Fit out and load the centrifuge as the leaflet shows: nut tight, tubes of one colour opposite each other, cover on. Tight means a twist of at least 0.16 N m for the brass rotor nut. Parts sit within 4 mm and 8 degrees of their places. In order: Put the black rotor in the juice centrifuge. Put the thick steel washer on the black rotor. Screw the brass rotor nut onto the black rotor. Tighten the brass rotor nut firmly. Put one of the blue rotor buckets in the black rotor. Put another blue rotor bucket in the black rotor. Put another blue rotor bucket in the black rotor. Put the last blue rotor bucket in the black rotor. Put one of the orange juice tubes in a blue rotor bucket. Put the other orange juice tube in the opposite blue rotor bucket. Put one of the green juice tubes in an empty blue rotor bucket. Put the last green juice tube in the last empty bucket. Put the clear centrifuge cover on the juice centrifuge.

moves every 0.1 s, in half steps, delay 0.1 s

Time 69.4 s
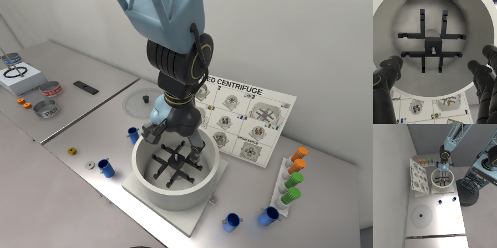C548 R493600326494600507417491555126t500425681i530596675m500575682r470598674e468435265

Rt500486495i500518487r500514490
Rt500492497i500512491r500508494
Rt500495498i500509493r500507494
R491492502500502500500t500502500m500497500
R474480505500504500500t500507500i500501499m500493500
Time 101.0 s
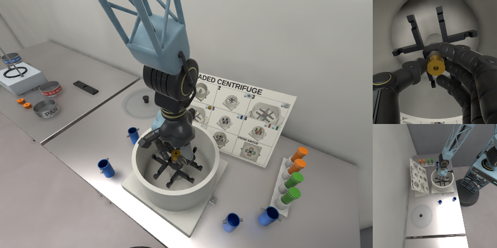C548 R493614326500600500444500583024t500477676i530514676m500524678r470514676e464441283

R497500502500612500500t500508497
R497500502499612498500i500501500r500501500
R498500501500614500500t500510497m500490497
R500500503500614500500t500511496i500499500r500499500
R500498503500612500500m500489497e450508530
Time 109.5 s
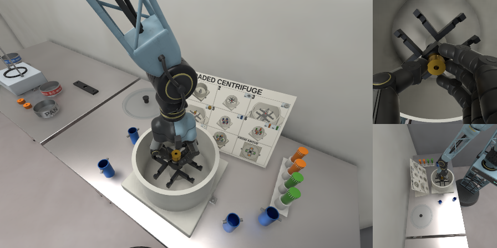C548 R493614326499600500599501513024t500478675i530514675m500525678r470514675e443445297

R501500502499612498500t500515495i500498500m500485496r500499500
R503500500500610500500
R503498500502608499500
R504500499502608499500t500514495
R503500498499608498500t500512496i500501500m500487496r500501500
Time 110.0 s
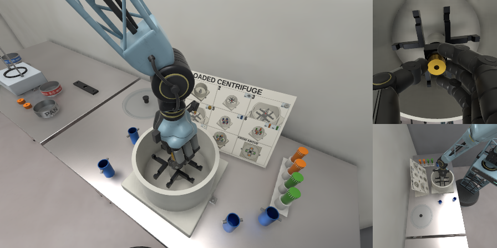C548 R493614327500600500567500426024t500478675i530513675m500525679r470513675e430451304

R503500498497606500500t500511496i500502500
R502500496500600500500t500509497i500503501m500489497r500502501
R502500496500570500500r500502501e464524522
R502500496500532500500
R500500497
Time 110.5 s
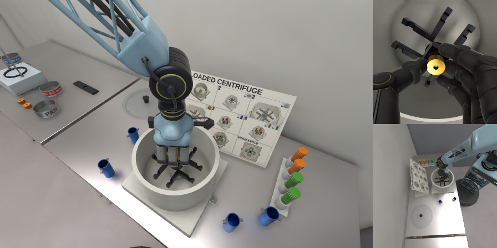C548 R493614327500600500490500401024t500477676i530515676m500524679r470515676e418458311

hold
hold
Rt500506498m500494498
R501502494500498500500t500501500m500499500
R499502496500484500500t500499500m500501500
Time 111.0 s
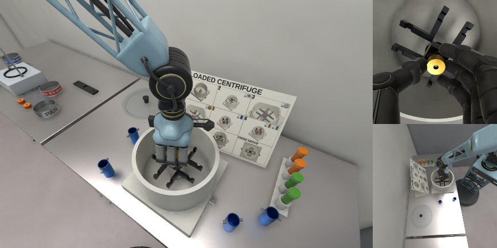C548 R493614327500600500487500401025t500477676i530515676m500525679r470515676e418458312

R500502497500466500500i500501500r500501500
R500500497499438498500t500500499i500502500m500501500r500502500
R500500500500414500500t500500499m500502500
R500498500500400500500t500497500i500505500m500504500r500505500
R502498499500396500500t500492500i500511501m500507500r500511501
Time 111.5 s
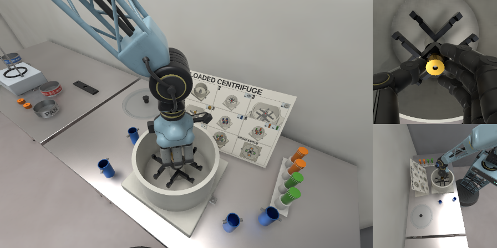C548 R493615326500600500527500404028t500474676i530516676m500526679r470517676e423455308

R500500500500394500500t500491500i500511502m500505500r500511502
R500500500500394500500t500495500i500509502m500502500e545478474
R500500500500394500500t500499500i500505501m500499499r500505501
R500500500500392500500
R500498500500390500500
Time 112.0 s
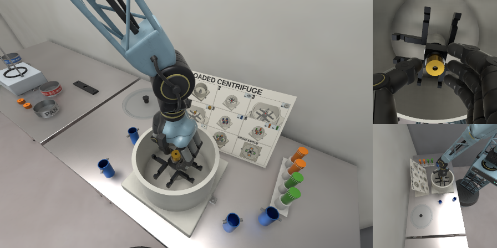C548 R493615327500600500593500464041t500467676i530528678m500531679r470528678e435448301

R502498499500390500500i500501500
R499500498498390501500
R499500498498388501500
R500500500500386503500
R500498500501384502500
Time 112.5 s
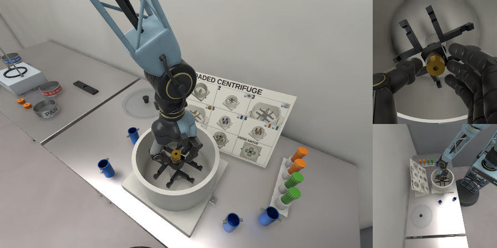C548 R493615327501600499582500557039t500467676i530530678m500530678r470530678e447444294

R500500500500384500500
R498500501500384500500
R500500500500384500500
R502500499501386502500e538496477
R500500497498386501500
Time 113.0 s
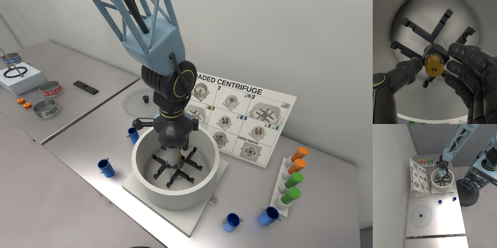C548 R493615327501600500493500600039t500468676i530530678m500530678r470530678e459442287

R500500500498384501500
R500500500500384500500
R502500499501384502500
R500500500500384500500
R500498500500384500500
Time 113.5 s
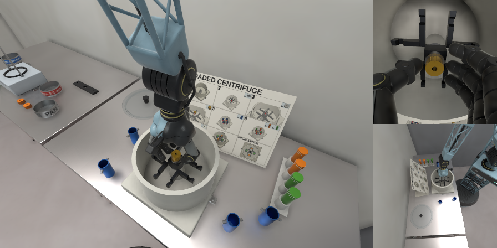C548 R493615326500600500411500546039t500468676i530530678m500530678r470530678e468442281

R500498500500386500500
R500500500501386502500
R500500500500394500500
R500500500500434500500
R500500500500476500500
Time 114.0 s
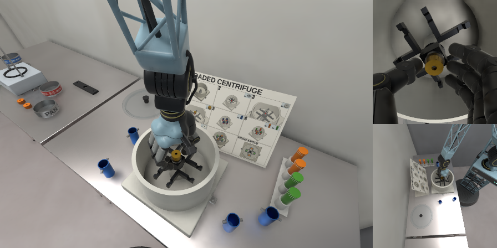C548 R493614326500600500413500450039t500468676i530530678m500530678r470530678e479443275

hold
R500500500t500502500i500498500m500498500r500498500
Rt500506500i500494500m500495500r500494500
R500498500500500500500t500509500i500491500m500492500r500495500
R500500500t500505500i500495500m500496500r500495500
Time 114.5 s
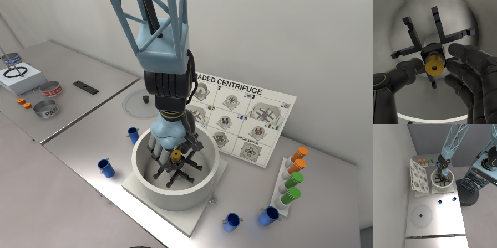C548 R493614326500600500419500441036t500469676i530528678m500529678r470528678e480443274

Rt500505500i500495500m500496500r500495500
Rt500499500i500497500m500501500r500495500
Rt500512496i500494498m500494498r500495498
Rt500523491i500490496m500489496r500491496
R500500500500510500500t500528487i500488495m500486495r500489495
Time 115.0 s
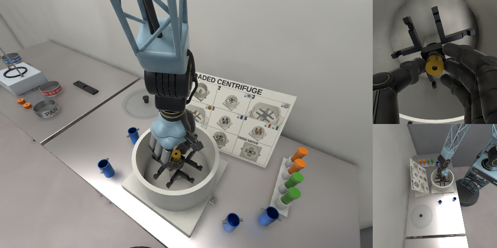C548 R493614326500600500419500441027t500474676i530520678m500524678r470521678e480443274

R497500500500548500500t500525489r500492497
R495498496500586500500t500522491i500495499m500484496r500495499
R495498496500608500500t500520492i500499500r500499500
R493498498500612500500t500519493i500501501m500484496r500501501
R494498499500614500500t500517493i500502501m500485496r500502501
